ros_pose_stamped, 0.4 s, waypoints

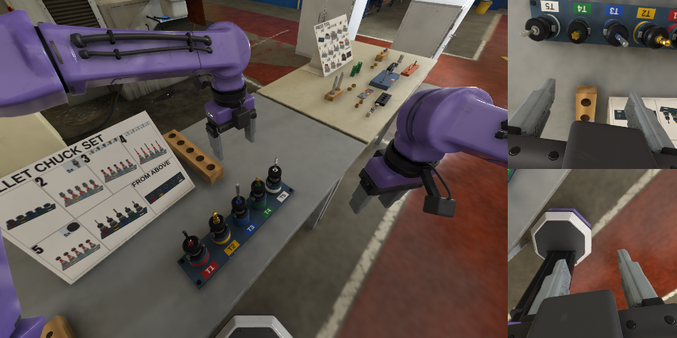R 356 -248 1103, 1 0 -100, 19 -98 0, 59. L 506 47 1133, 1 -1 -100, -64 77 -1, 86. Base. Head 0 49. Camera 128 0 1470, 66 0 -75, 0 -100 0
right_pose: {position: {x: 0.3559, y: -0.2478, z: 1.1035}, orientation: {x: -0.995, y: -0.096, z: -0.003, w: 0.000}}
right_gripper: {position: 0.0592}
left_pose: {position: {x: 0.5062, y: 0.0471, z: 1.1325}, orientation: {x: -0.342, y: 0.940, z: -0.004, w: 0.002}}
left_gripper: {position: 0.0863}
base: {forward: 0.0000, left: 0.0000, turn_left: 0.000}
head: {pan: -0.001, tilt: 0.849}

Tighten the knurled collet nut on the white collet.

right_pose: {position: {x: 0.3560, y: -0.2476, z: 1.1035}, orientation: {x: -0.995, y: -0.097, z: -0.003, w: 0.000}}
left_pose: {position: {x: 0.4873, y: 0.0890, z: 1.1499}, orientation: {x: -0.391, y: 0.920, z: -0.002, w: 0.001}}
left_gripper: {position: 0.0893}
base: {forward: -0.0001, left: 0.0000, turn_left: 0.000}
